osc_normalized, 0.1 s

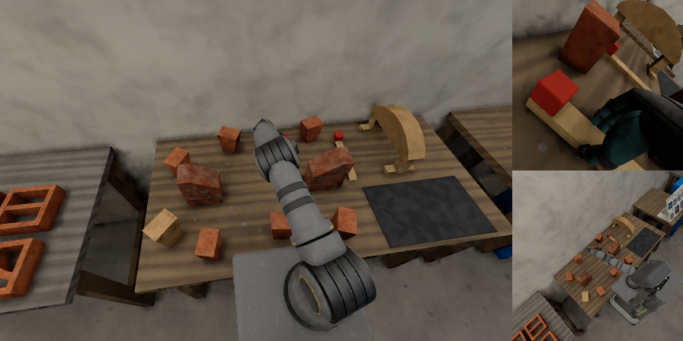R 603 -69 18, 10 -1 -99, -4 -100 1, 26, tips 13 20 104, 18 58 105, 3 59 105. Base. Head -8 55. Camera 12 149 773, 57 -8 -82, -14 -99 0

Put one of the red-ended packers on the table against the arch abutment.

[-0.002, 0.006, 0.094, -0.001, -0.006, 0.014, 0.73, 0.000, 0.000, 0.000, 0.000, 0.000, 0.000, 0.000, 0.000, 0.000, 0.000, 0.000, 0.000, 0.000, 0.000]
